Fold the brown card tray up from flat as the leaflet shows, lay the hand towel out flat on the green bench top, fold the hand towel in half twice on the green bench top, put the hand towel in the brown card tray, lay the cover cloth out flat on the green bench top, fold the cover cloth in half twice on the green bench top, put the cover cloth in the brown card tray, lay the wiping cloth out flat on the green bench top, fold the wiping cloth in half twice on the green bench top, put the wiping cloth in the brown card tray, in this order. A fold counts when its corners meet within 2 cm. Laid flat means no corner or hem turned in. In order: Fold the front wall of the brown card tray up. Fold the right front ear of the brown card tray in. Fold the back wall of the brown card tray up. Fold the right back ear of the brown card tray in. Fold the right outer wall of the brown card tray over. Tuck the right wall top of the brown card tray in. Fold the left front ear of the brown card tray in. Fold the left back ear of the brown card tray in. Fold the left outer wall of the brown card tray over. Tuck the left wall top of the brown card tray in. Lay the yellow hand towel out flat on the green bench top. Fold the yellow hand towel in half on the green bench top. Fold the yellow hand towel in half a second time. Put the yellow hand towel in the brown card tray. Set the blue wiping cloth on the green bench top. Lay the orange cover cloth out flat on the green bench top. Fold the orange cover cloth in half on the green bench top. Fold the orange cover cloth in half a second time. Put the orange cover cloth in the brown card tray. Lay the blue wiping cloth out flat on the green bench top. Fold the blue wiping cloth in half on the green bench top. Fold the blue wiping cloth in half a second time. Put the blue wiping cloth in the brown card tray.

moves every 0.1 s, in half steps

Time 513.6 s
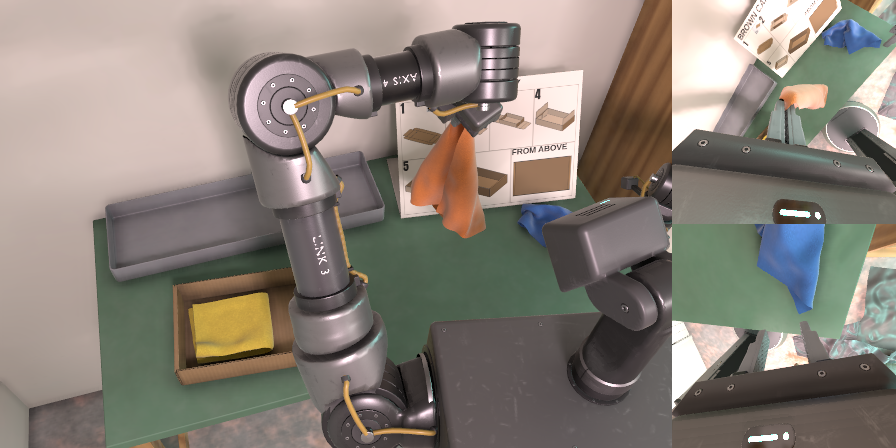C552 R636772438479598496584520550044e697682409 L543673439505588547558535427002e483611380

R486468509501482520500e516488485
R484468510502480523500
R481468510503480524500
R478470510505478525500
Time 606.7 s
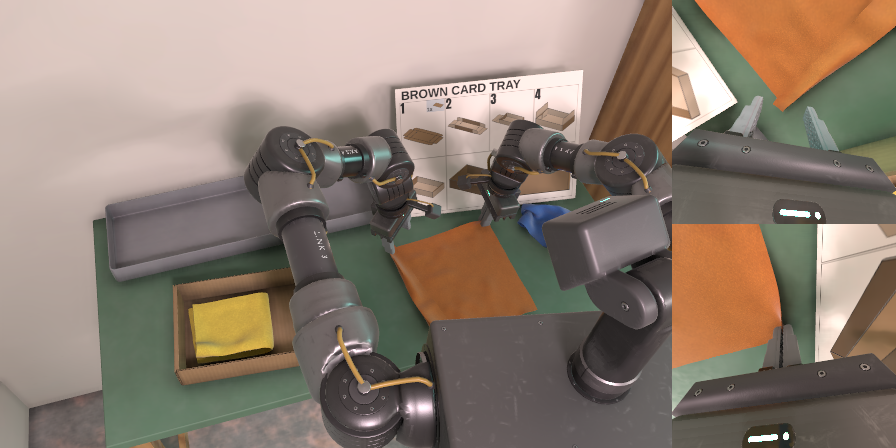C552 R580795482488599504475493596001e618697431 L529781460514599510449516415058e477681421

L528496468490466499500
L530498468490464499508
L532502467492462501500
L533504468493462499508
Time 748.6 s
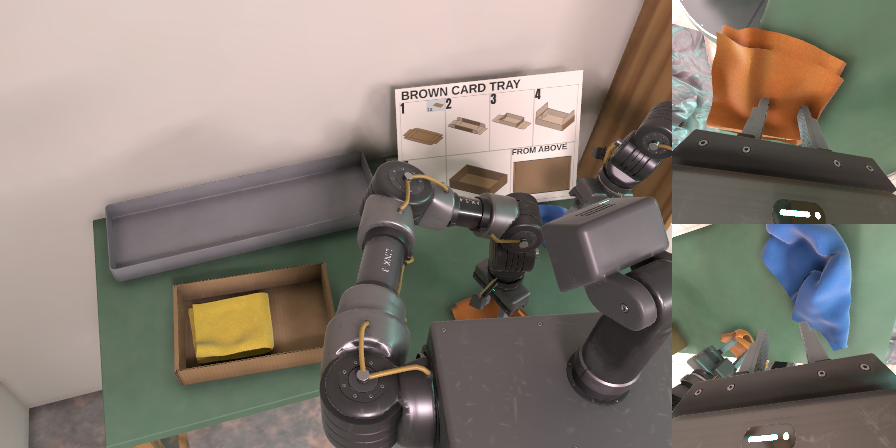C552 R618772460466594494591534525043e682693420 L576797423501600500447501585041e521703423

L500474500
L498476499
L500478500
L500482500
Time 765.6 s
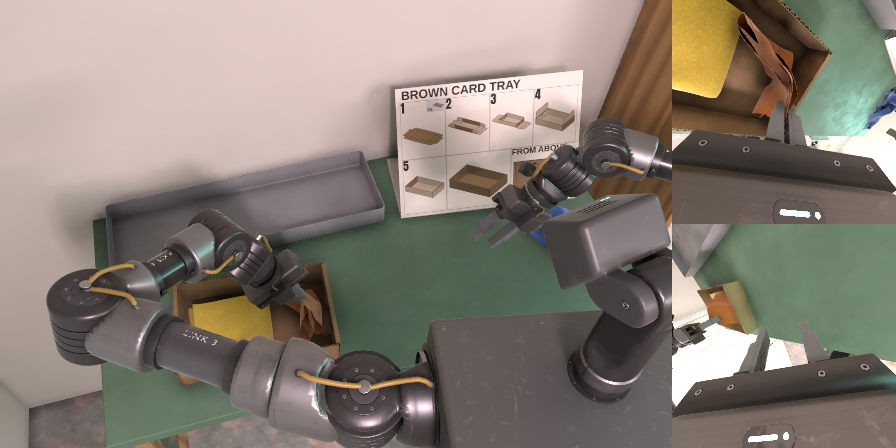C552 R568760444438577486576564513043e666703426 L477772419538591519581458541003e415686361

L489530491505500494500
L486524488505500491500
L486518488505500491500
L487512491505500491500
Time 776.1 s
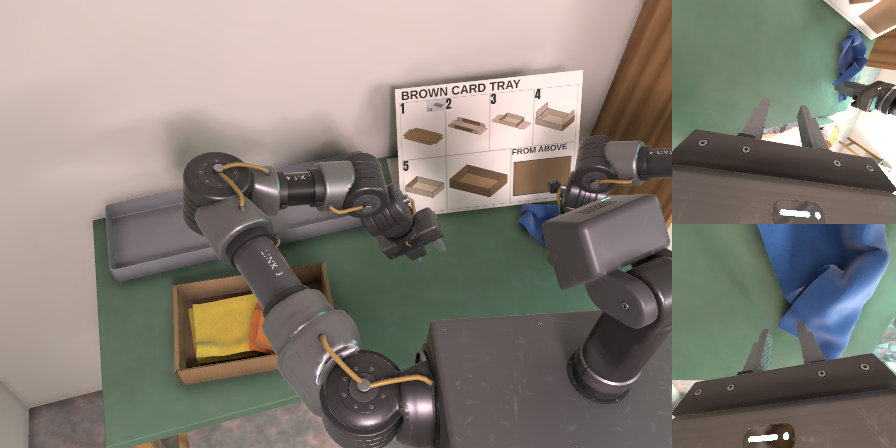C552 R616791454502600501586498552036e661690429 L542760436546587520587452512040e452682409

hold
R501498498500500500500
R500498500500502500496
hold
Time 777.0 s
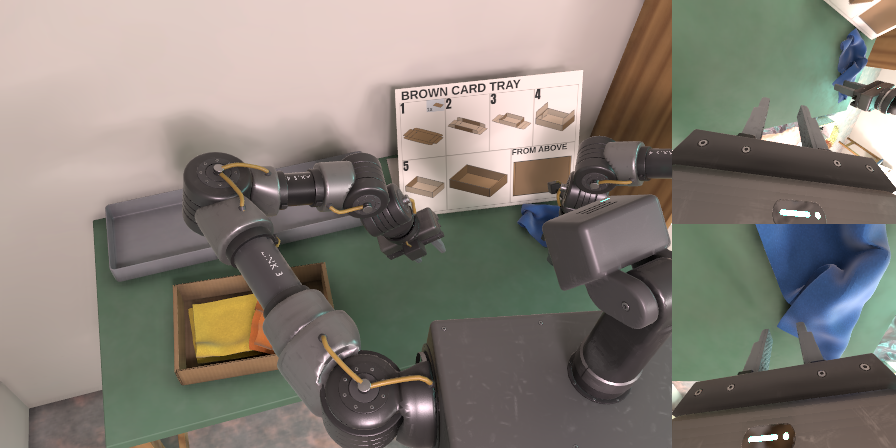C552 R616792454502600501586498551035e661690429 L542760436546587520587452512040e452682409

R503524497501506498500
R503524497500504500500
R503524500
R503522500
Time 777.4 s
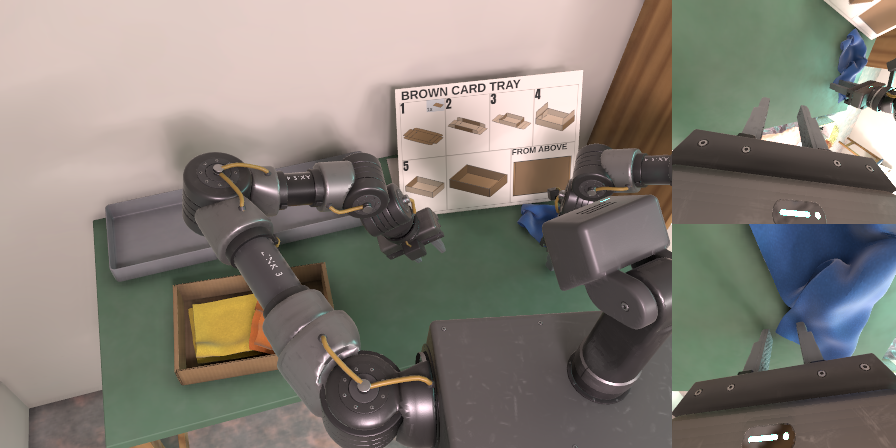C552 R617797454502600501587498549035e660693429 L542760436546587520587452512040e452682409

R500514500
R500508500500502500494
R502508501
R504508501500500500489
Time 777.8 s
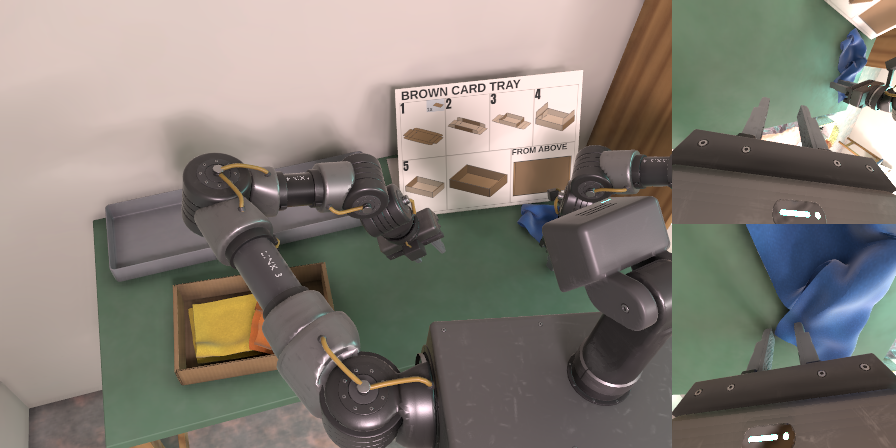C552 R617797454503600501588497548024e659694429 L542760436546587520587451512040e452682409

R506508502
R506508502500500500494
R509508502
R504508501500500500495
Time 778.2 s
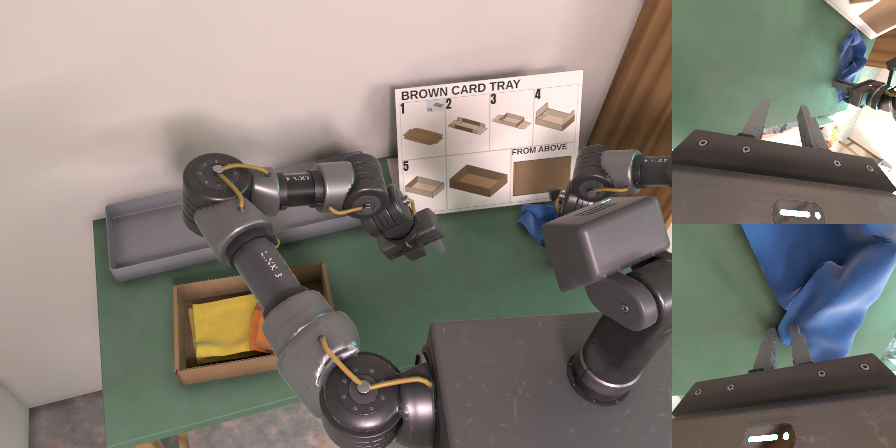C552 R618797454504600502588496548013e660694429 L541760436546587520587451512040e452682409

R507508501
R506508502501500498496
R507508504
R506508502501500498495
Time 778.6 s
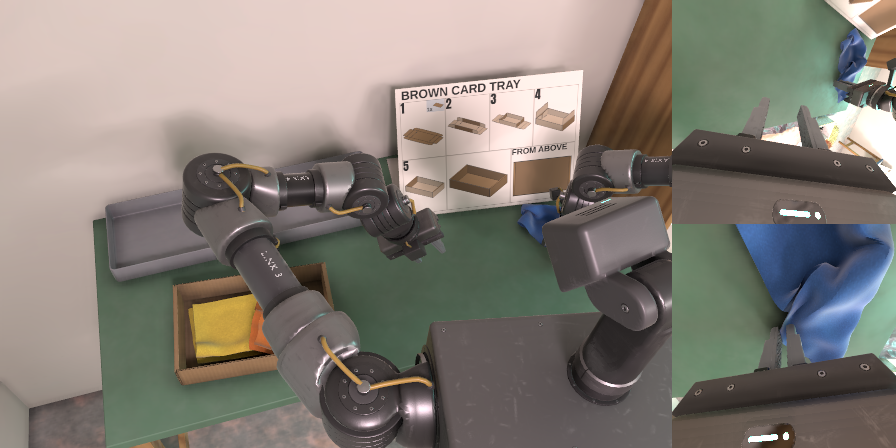C552 R619797455504600503588495548004e660694429 L541760436546587520587451512040e452682409

R510508504
R509508502
R509508502
hold
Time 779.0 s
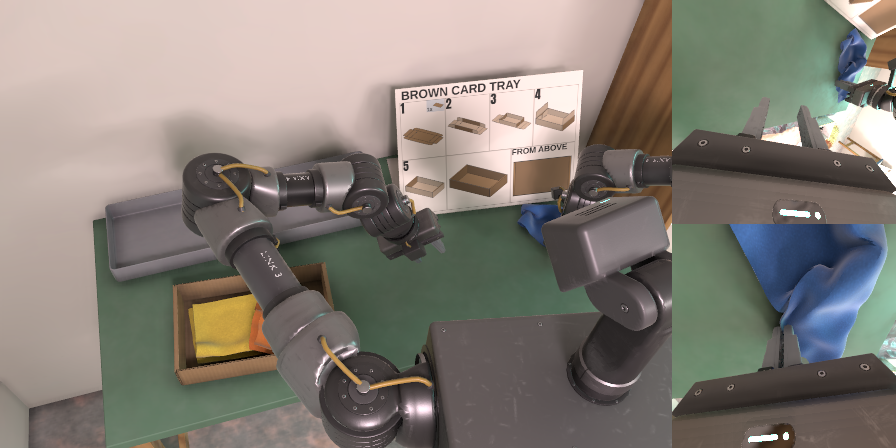C552 R619797455505600503588495548003e660694429 L541760436546587520587451512040e452682409

hold
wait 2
R503494500497498500500 L502498501501504498500
R501480498 L501496498504508495500
R498466499 L501494498507512495500
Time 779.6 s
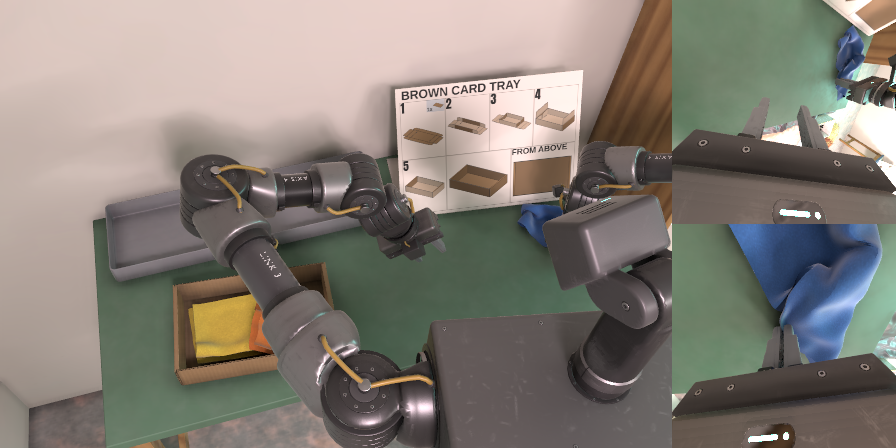C552 R620795455504600502587495549003e661693429 L542759436548586519586450508040e451683409

R495460496499498502500 L500494497507512495500
R494458495499496502500 L500492497507512495500
R495456496499494502500 L501492496508514494504
R495454496499494502500 L503492497510516495500
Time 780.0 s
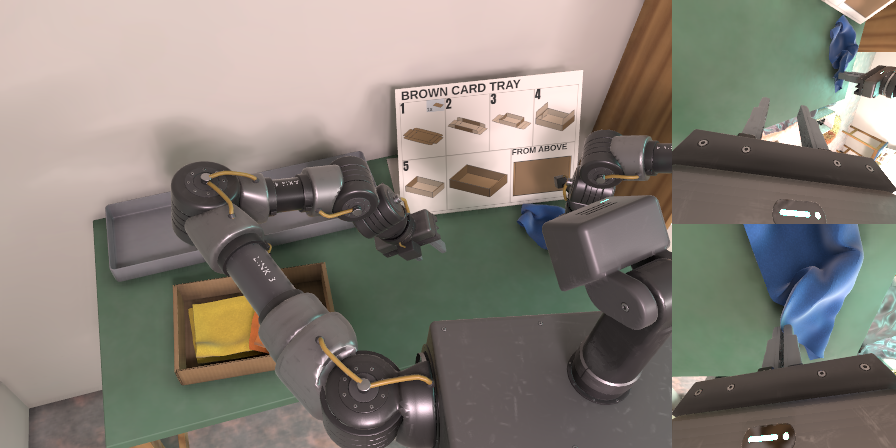C552 R619786454503600501586496551002e662687428 L542758435553583519584447497040e448684407

R493450496499492502500 L504492495511518494500
R492446493499490502500 L502490494512520492500
R494440492499486502500 L504488493514522491505
R492434491497482503500 L504486493516522490505
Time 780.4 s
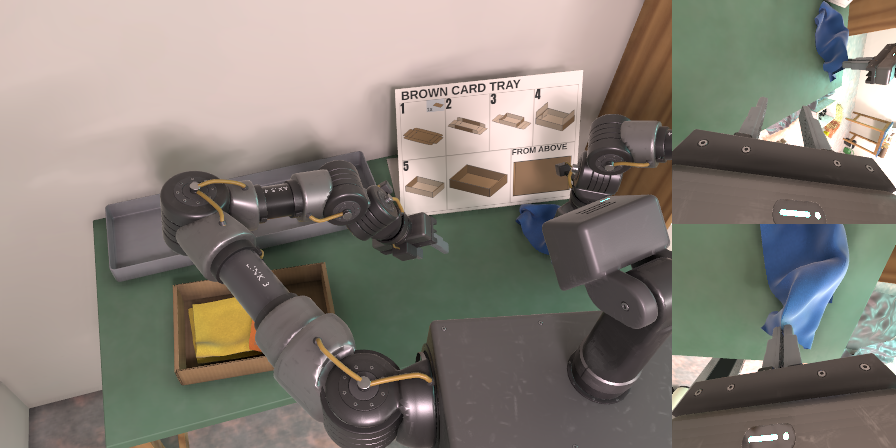C552 R618776454502600501582498557002e664680427 L542756434559579518581444483045e444686404

R492432491497480503500 L505484494518524489500
R492426491497476503500e504442490 L505484491520526489500
R489422491499472502500 L505484491522526487500
R488416489500470500500 L505482491525526487500
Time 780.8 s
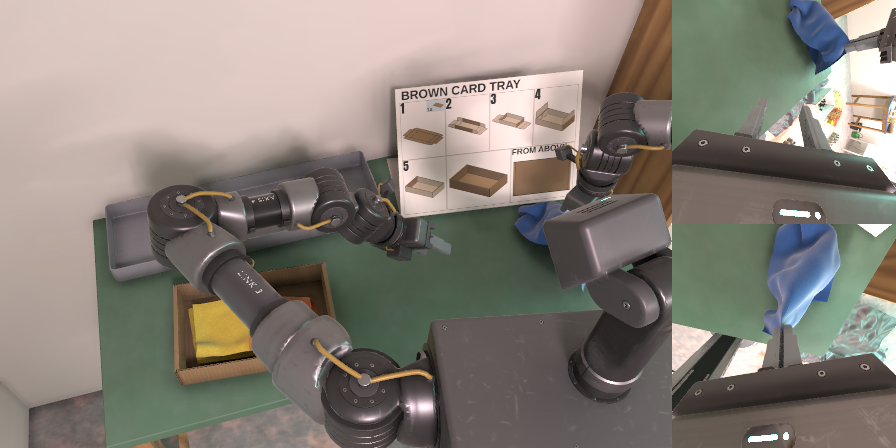C552 R616760451500600500570500572002e665669425 L544752433569570518570442459045e439689399

R486416488500470500500e493434483 L504484493526526485500
R483414486500468500500 L504482493526526485500
R482412481497466500500e487428478 L505482491529526485500e480514477
R479410482497462500500e481418473 L505480491530526487500
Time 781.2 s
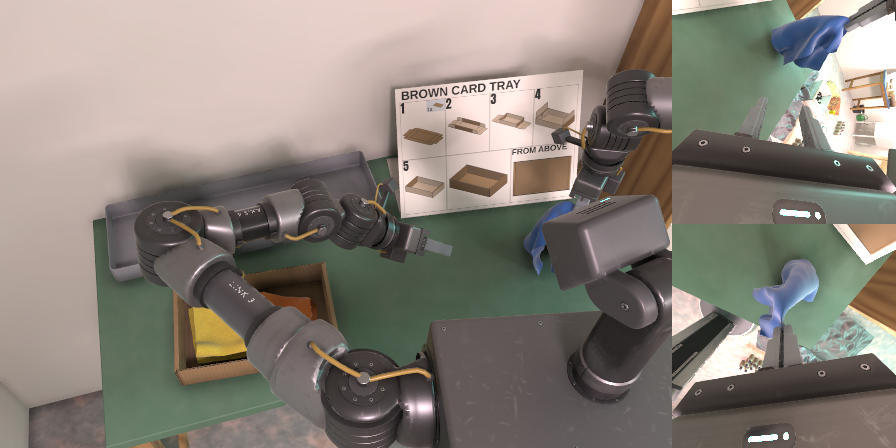C552 R612742448500600500552500586002e664655422 L545749431578560517555446436045e435693395

R479412484500462500500 L505480491532524485504
R481416486500462500500e481430470 L505482491532522485500
R481418486500464500500 L505482491529522485500
R482418487500464500500 L505482494530520487500
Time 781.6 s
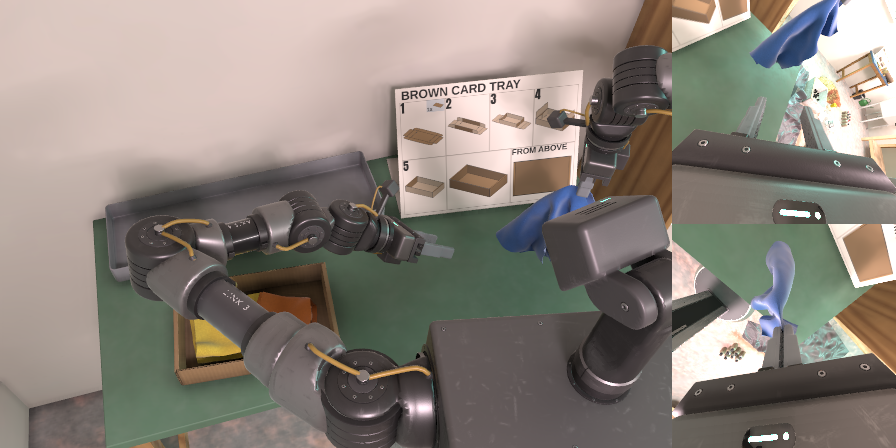C552 R608725445500600501527499596002e660640416 L546745429586548515538457418049e432696391

R482418490500466500500e479440466 L504484493530518487500
R485422493498468499500 L505486491527516487500
R485424495498470499500 L504486493527514487500
R487430497500472500500e478452465 L504486495526512488500
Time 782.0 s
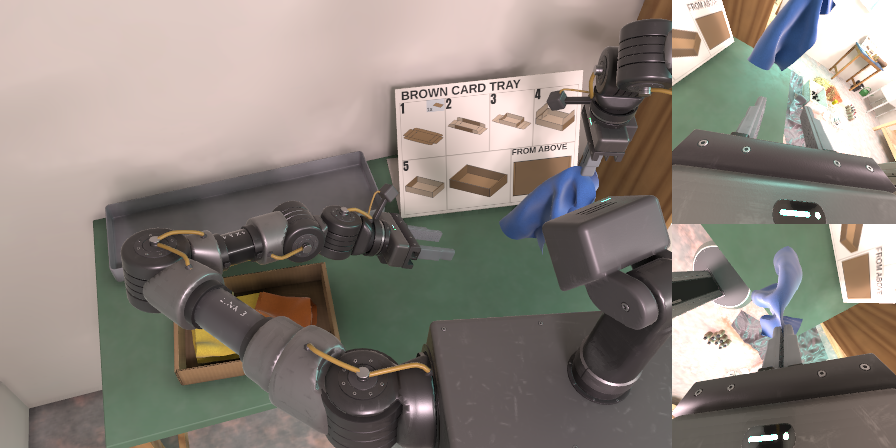C552 R605709444500600500505500600002e656629409 L546742428592537514525473407049e430699388

R490434496500476500500e474446456 L504486495525510490500
R492440493500478500500 L507486495522510490500
R494444492500478500500 L504488495519508490500
R495450493500480500500 L503490497518506492500
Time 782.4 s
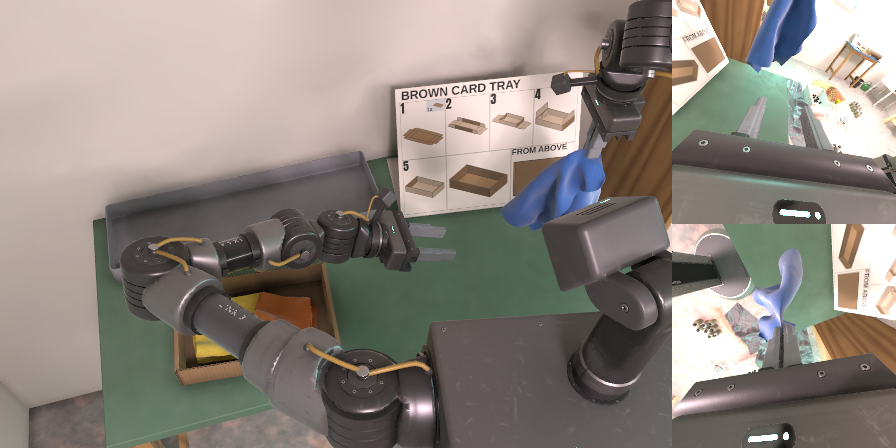C552 R603697443500600501489499599002e652620401 L547739427595529513518485403049e429702386

R497454497500482500500 L501490496518506492500
R496460499500484500500 L503492497517504493500
R497464497500486500500 L503494497514504493500
R497466497500488500500 L503492497514504493500
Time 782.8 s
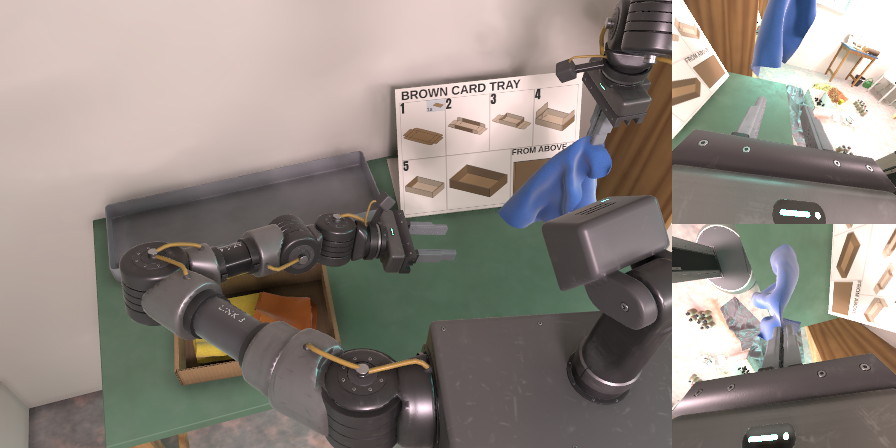C552 R603689442500600501479499598002e649616397 L548738427596523513514496401049e428704385

R496468499500488500500 L501494496512504495500
R496480499
hold
hold
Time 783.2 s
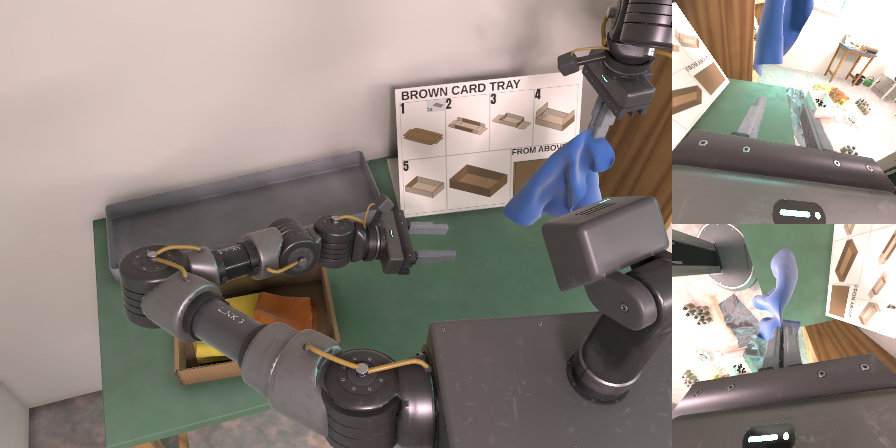C552 R602685442500600501474500597002e647614395 L548737426597521513513500401049e428705384

R502500501
hold
hold
hold
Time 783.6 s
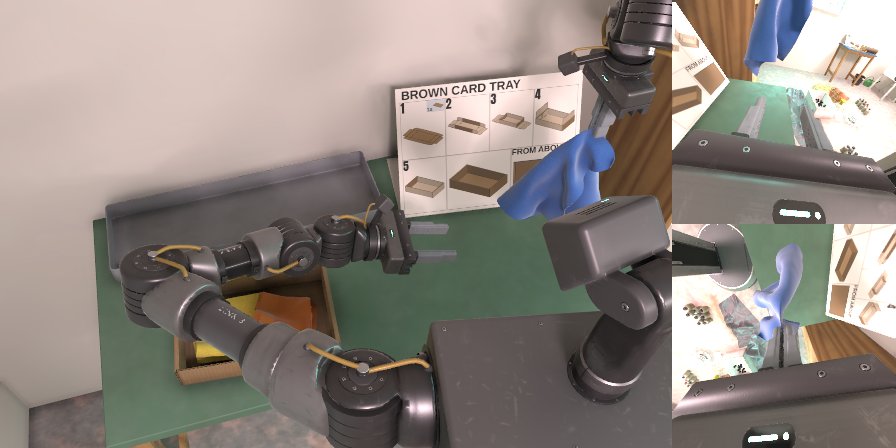C552 R602685442500600500475500597002e647614395 L548737426597521513513500401049e428705384

hold
hold
hold
hold
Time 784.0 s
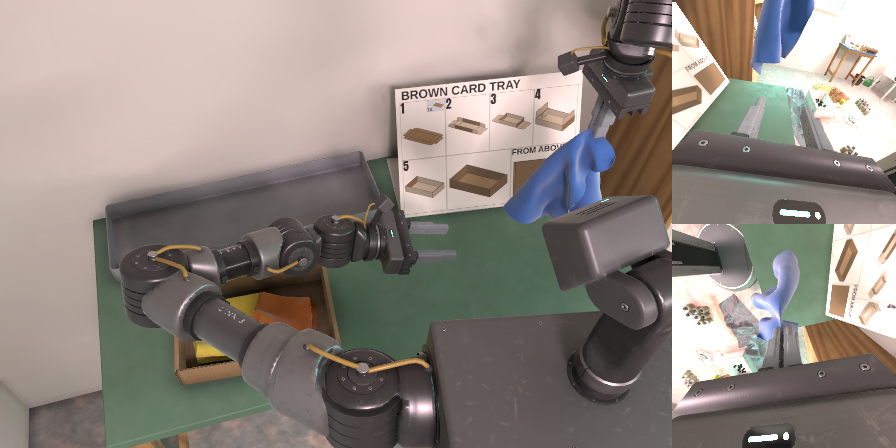C552 R602685442500600500475500597002e647614395 L548737426597521513513500401049e428705384

hold
hold
hold
hold
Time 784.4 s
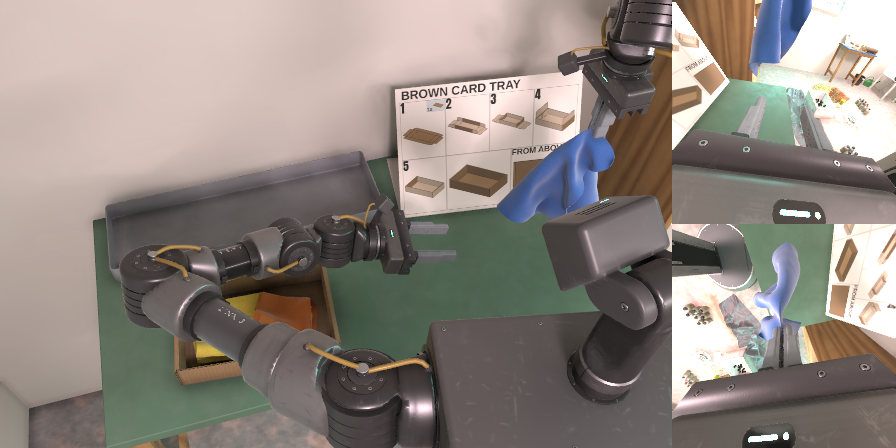C552 R602685442500600501475500597002e647614395 L548737426597521513513500401049e428705384

hold
hold
hold
hold
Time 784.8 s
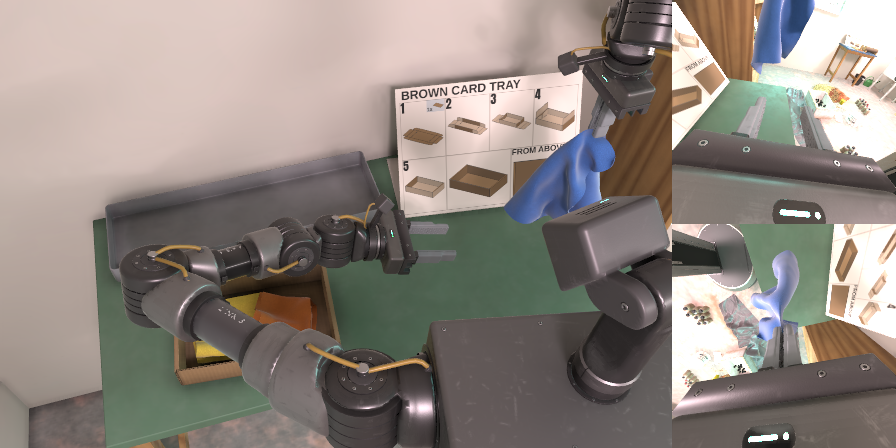C552 R602685442500600501475500597002e647614395 L548737426597521513513500401049e428705384

hold
hold
hold
hold
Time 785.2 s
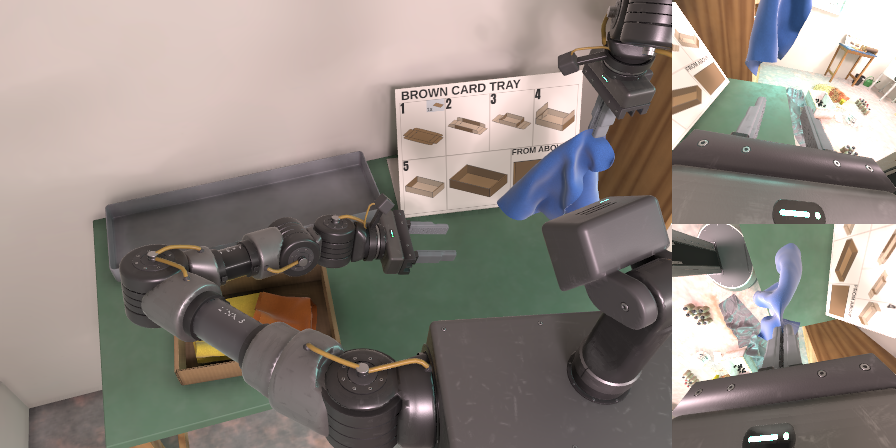C552 R602685442500600501475500597002e647614395 L548737426597521513513500401049e428705384

hold
hold
hold
hold
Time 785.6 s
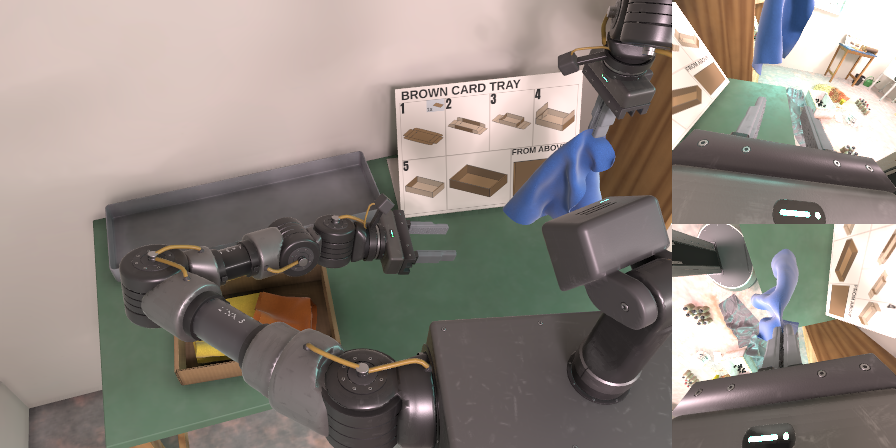C552 R602685442500600501475500597002e647614395 L548737426597521513513500401049e428705384

hold
hold
hold
hold
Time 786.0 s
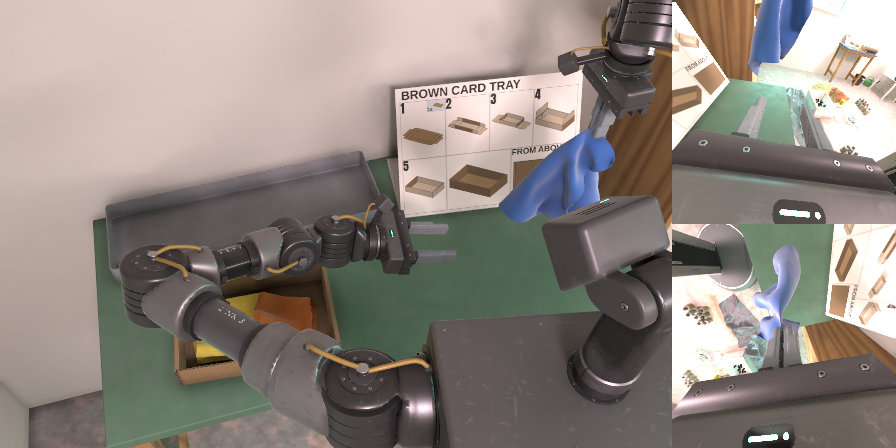C552 R602685442500600501475500597002e647614395 L548737426597521513513500401049e428705384

hold
hold
hold
hold
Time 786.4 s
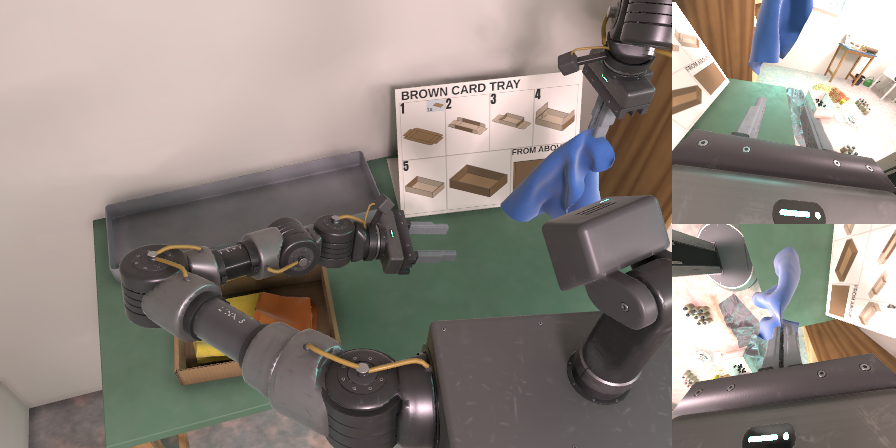C552 R602685442500600501475500597002e647614395 L548737426597521513513500401049e428705384

hold
hold
hold
hold
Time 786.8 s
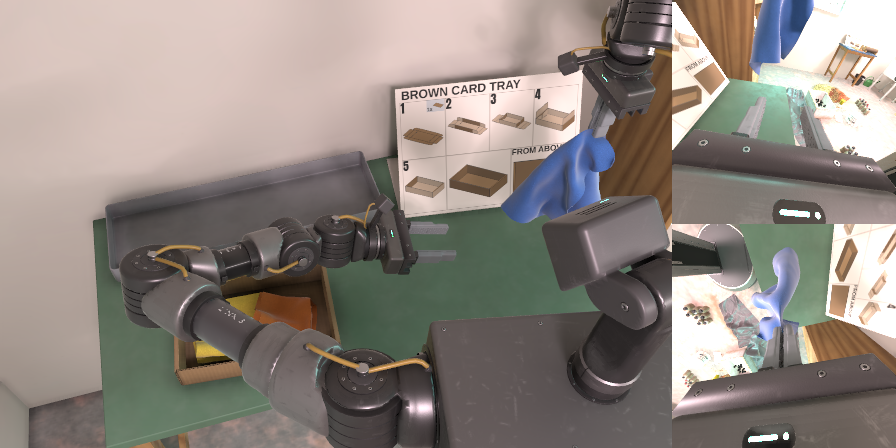C552 R602685442500600501475500597002e647614395 L548737426597521513513500401049e428705384

hold
hold
hold
hold
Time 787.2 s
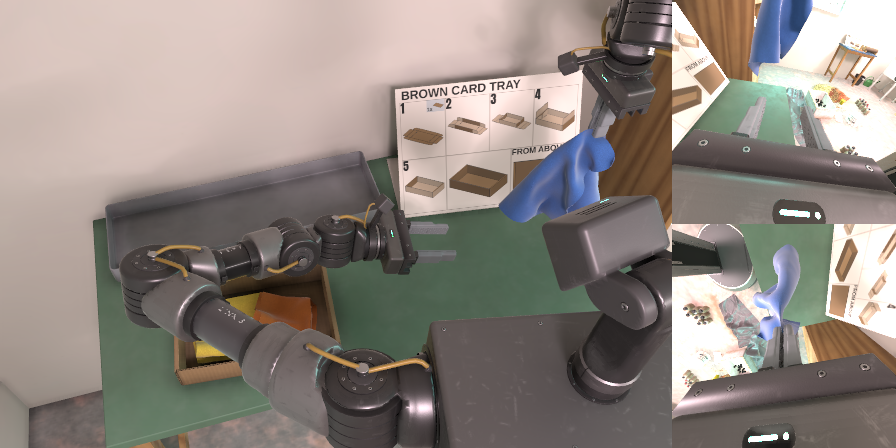C552 R602685442500600501475500597002e647614395 L548737426597521513513500401049e428705384

hold
hold
hold
hold
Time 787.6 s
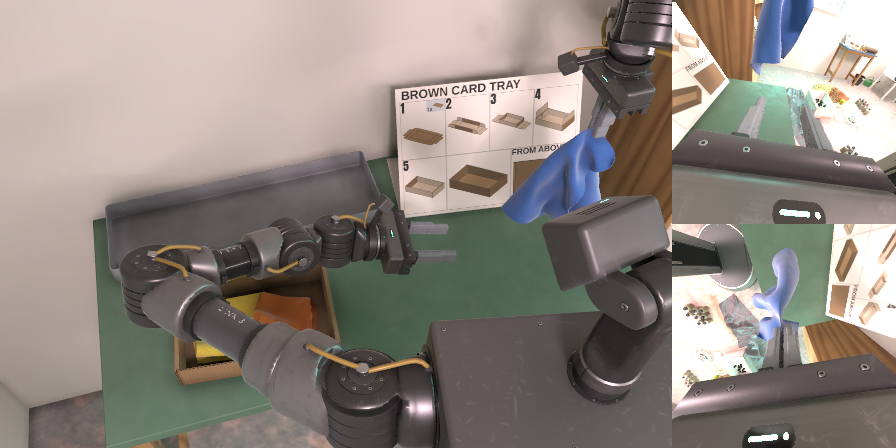C552 R602685442500600501475500597002e647614395 L548737426597521513513500401049e428705384

hold
hold
hold
hold
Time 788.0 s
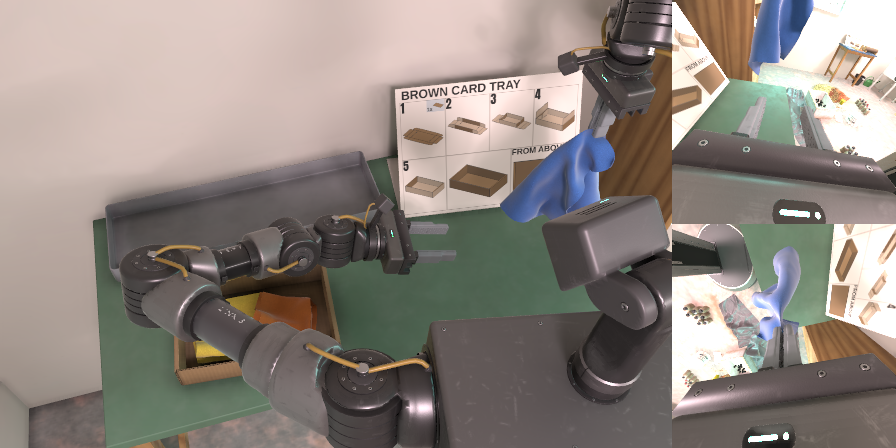C552 R602685442500600501475500597002e647614395 L548737426597521513513500401049e428705384

hold
hold
hold
hold
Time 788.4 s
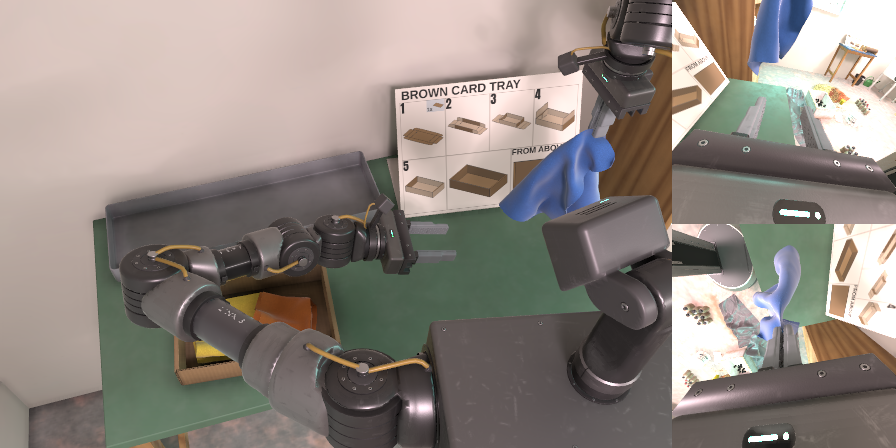C552 R602685442500600501475500597002e647614395 L548737426597521513513500401049e428705384

hold
hold
hold
hold
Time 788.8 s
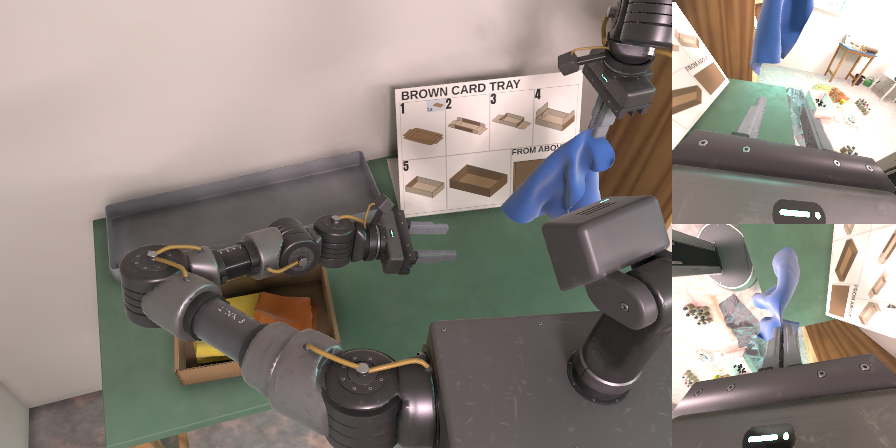C552 R602685442500600501475500597002e647614395 L548737426597521513513500401049e428705384

hold
hold
hold
hold
hold
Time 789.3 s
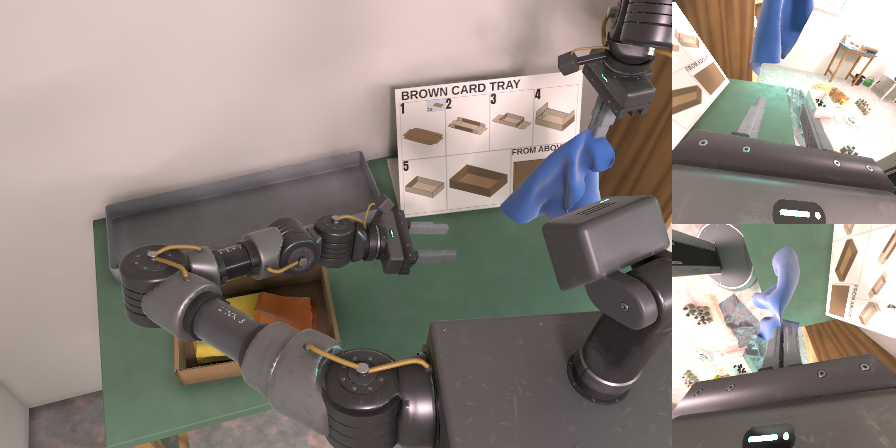C552 R602685442500600501475500597002e647614395 L548737426597521513513500401049e428705384

hold
hold
hold
hold
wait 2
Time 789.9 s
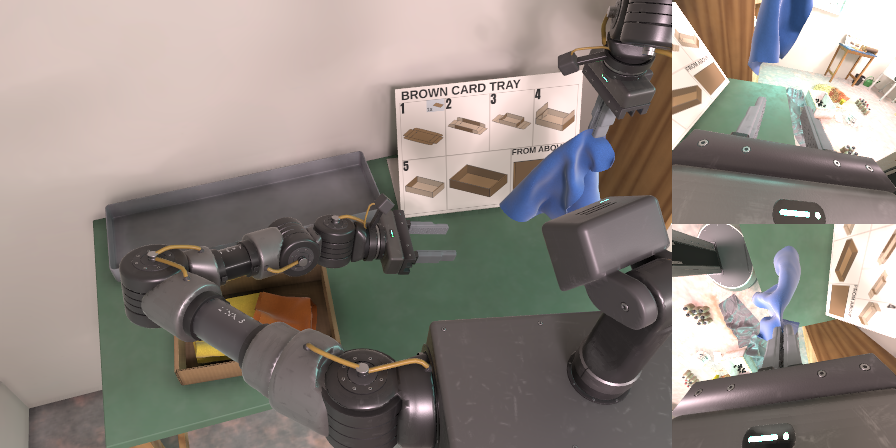C552 R602685442500600501475500597002e647614395 L548737426597521513513500401049e428705384

hold
hold
hold
hold
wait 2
